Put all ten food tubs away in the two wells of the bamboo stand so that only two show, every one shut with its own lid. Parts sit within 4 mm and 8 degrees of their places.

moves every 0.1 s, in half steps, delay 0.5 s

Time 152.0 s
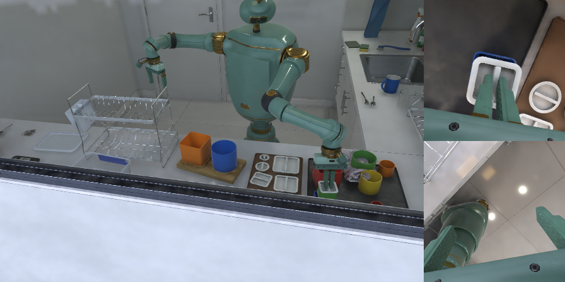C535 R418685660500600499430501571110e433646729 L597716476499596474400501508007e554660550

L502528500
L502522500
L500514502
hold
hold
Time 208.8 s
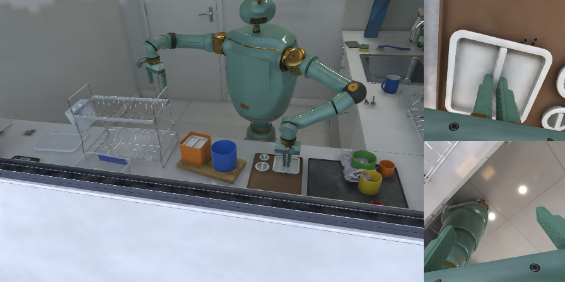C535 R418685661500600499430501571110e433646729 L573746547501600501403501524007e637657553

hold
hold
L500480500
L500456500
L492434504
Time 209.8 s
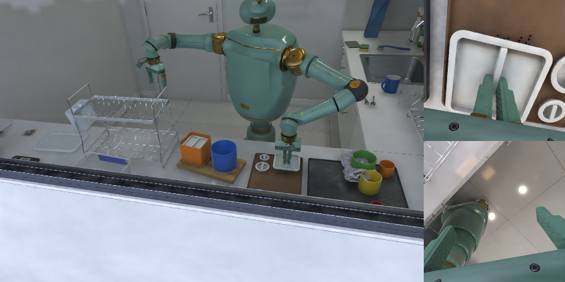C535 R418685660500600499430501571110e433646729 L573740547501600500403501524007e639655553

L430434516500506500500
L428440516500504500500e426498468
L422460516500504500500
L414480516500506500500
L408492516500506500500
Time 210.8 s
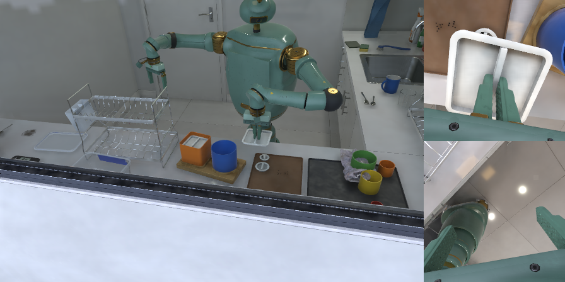C535 R418686661500600499430501571110e433646729 L537709554502600501405502533007e610657541

L406502514500506502500
L406502514498506502500e412512528
L406500514498506502500
L408500514500506502500
L410502514500506504500
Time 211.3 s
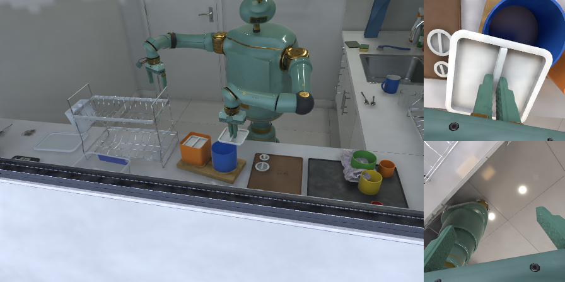C535 R418685660500600499430501571110e433646729 L511708558503600501407502538007e582658540

L418506514
L430508512500502502500
L446508508498502502500
L462506506
L476504504500502502500
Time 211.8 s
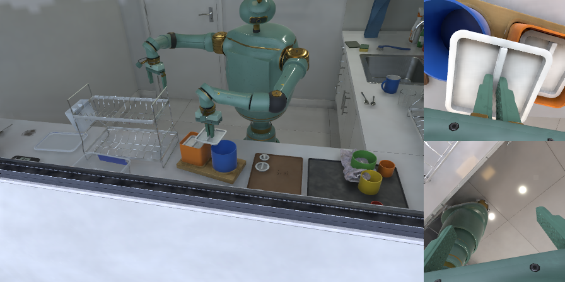C535 R418685660500600499430501571110e433646729 L485708562503600501410502543007e557659548

L488502500
hold
hold
hold
hold
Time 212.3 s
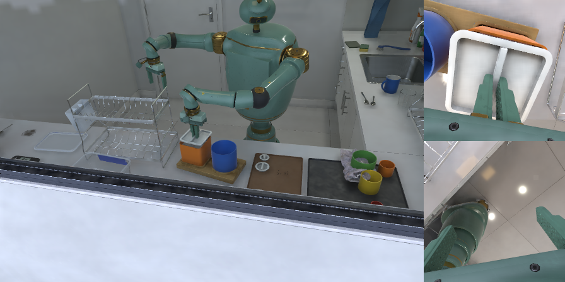C535 R418686661500600499430501571110e433646729 L469710565502600501411502545007e540659560

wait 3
L502502500
L502508500500500502500
L502512500498498502500
L500512500
L500510500
L500508500
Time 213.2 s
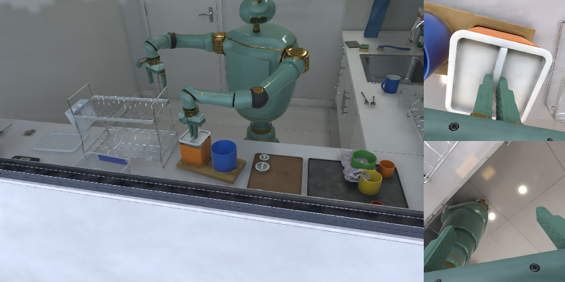C535 R418686661500600499430501571110e433646729 L468711564502600501411501545007e540660560

L500508500
L500508502
L500506502
L500506500
hold
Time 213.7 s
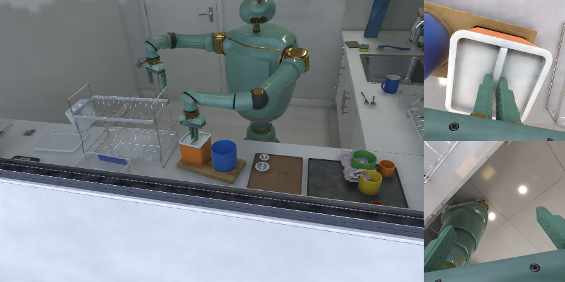C535 R418686661500600499430501571110e433646729 L468714564501600500411501545007e540662560

L502506500
hold
hold
hold
hold
hold
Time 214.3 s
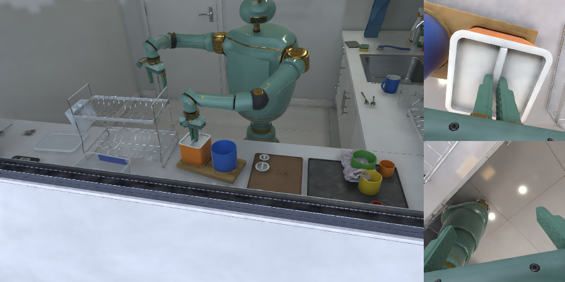C535 R418685661500600499430501571110e433646729 L468715564501600500411501545007e540662560

L500508500
L500510500
L500512500
L500514500
L502516500
hold
L500516502
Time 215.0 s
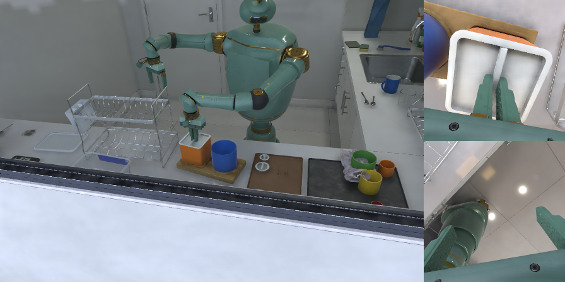C535 R418685661500600499430501571110e433646729 L468715564501600500411501545007e540662560

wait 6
L500512502
L500508502
L500502502
L500496502
L500492500
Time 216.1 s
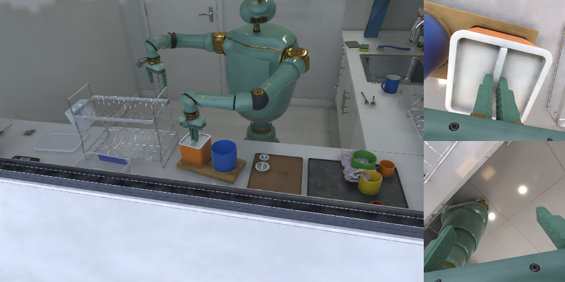C535 R418685661500600499430501571110e433646729 L468715564501600501411501545007e540663561

L500490500
L502488500
L502490500
hold
hold
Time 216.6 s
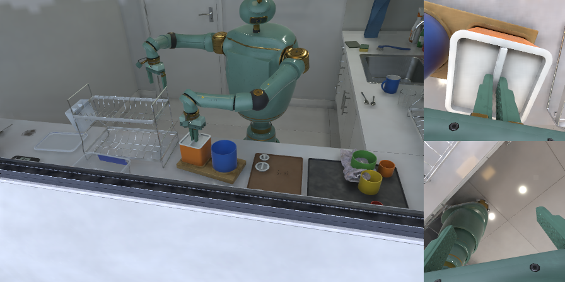C535 R418686660500600499430501571110e433646729 L468715564501600500411501545007e540662560

hold
hold
hold
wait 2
L502498502
L502500502
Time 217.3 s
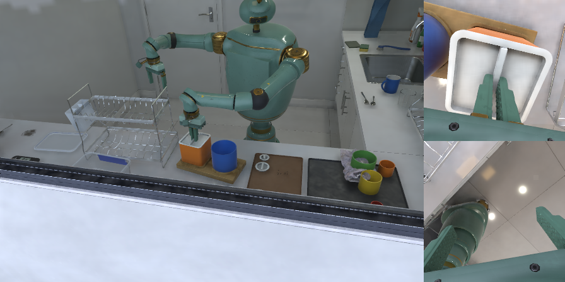C535 R418685660500600499430501571110e433646729 L468714564501600500411501545007e540662560

L502502502
L502502502
L500502502
L500502500
L502502502
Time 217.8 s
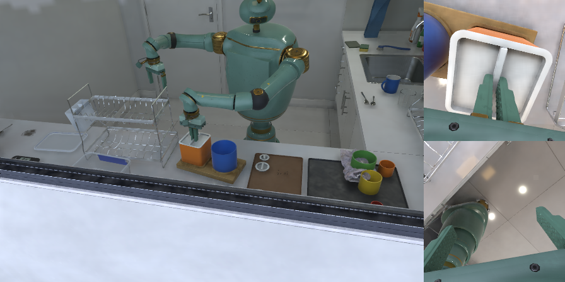C535 R418686660500600499430501571110e433646729 L468714564501600500411501545007e540662560

hold
L502504502
hold
hold
hold
